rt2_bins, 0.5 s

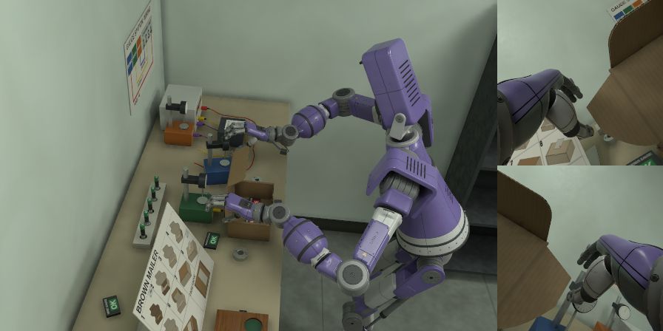R 666 -72 203, 78 33 -53, 49 21 85, 57, tips 15 11 125, 21 82 126, 4 83 126, -13 82 122. L 601 296 190, 71 -1 -71, -71 1 -71, 60, tips 15 -10 125, 21 -84 125, 4 -84 125, -12 -85 121. Base. Camera 216 1538 1425, 18 -76 -62, -96 -27 5

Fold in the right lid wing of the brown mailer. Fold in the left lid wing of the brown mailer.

0 130 130 126 128 128 128 98 128 126 128 128 130 128 128 130 128 128 130 128 130 128 127 128 128 128 97 128 128 128 128 128 128 128 128 128 128 128 128 128 128 128
